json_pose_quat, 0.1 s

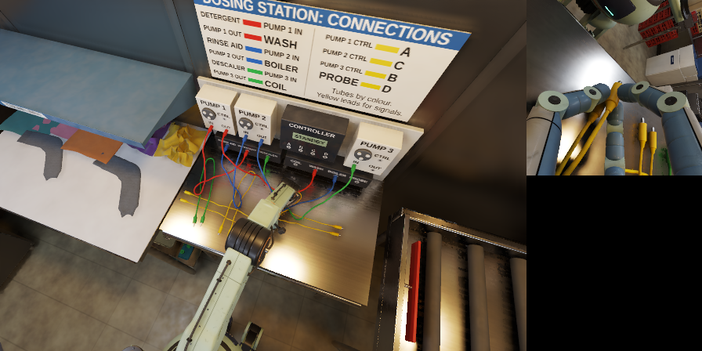R 399 9 928, -86 25 -44, 3 89 45, 9, tips 0 -13 146, 11 6 145, -10 7 145. Base. Camera 199 -141 1909, 44 20 -88, 38 -93 -2
{"arm": {"position": [0.399, 0.009, 0.928], "rotation": [0.484, 0.104, -0.843, -0.210], "gripper": 0.009, "thumb": [0.000, -0.013, 0.146], "index": [0.011, 0.006, 0.145], "middle": [-0.010, 0.007, 0.145]}, "base": [0.000, 0.000, 0.000]}

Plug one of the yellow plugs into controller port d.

{"arm": {"position": [0.393, 0.008, 0.953], "rotation": [0.472, 0.078, -0.849, -0.222], "gripper": 0.000, "thumb": [0.000, -0.010, 0.145], "index": [0.007, 0.004, 0.143], "middle": [-0.007, 0.005, 0.144]}}
